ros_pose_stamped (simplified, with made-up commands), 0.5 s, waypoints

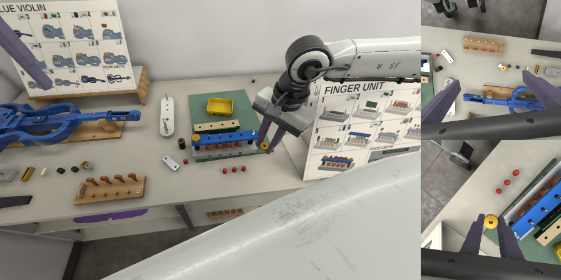R 337 -285 110, 0 1 -100, 94 34 0, 27. L 482 219 346, 0 0 -100, 0 100 0, 128. Base. Head -22 53. Camera 139 -28 509, 56 -22 -80, -37 -93 0
right_pose: {position: {x: 0.3366, y: -0.2847, z: 0.1103}, orientation: {x: -0.574, y: -0.819, z: -0.003, w: 0.001}}
right_gripper: {position: 0.0269}
left_pose: {position: {x: 0.4825, y: 0.2189, z: 0.3462}, orientation: {x: 0.000, y: 1.000, z: 0.000, w: 0.000}}
left_gripper: {position: 0.1280}
base: {forward: 0.0000, left: 0.0000, turn_left: 0.000}
head: {pan: -0.382, tilt: 0.925}

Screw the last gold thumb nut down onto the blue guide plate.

right_pose: {position: {x: 0.4033, y: -0.2884, z: 0.1281}, orientation: {x: -0.574, y: -0.819, z: -0.002, w: 0.000}}
right_gripper: {position: 0.0221}
left_pose: {position: {x: 0.4827, y: 0.2190, z: 0.3461}, orientation: {x: 0.000, y: 1.000, z: 0.000, w: 0.000}}
base: {forward: -0.0001, left: 0.0000, turn_left: 0.000}
